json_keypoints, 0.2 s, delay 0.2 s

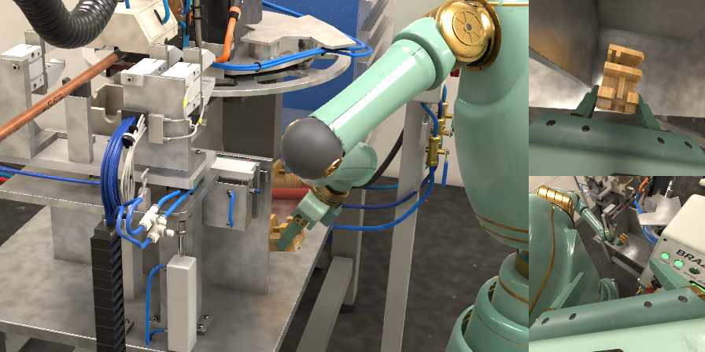R 281 -44 568, 0 76 -65, 100 6 6, 110. L 293 396 97, 42 34 -84, 62 -78 -1, 57. Camera -959 1200 904, 78 -46 -42, -50 -87 3
{"right": {"points": [281.4, -135.2, 645.5, 216.5, -47.3, 563.7, 346.1, -40.0, 572.1]}, "left": {"points": [242.7, 355.4, 198.2, 316.8, 366.0, 96.8, 268.9, 426.2, 97.2]}}

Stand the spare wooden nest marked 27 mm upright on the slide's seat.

{"right": {"points": [280.3, -136.1, 653.2, 215.5, -48.2, 571.4, 345.0, -41.0, 579.9]}, "left": {"points": [243.0, 355.3, 206.5, 314.2, 370.0, 105.3, 272.5, 422.4, 105.7]}}
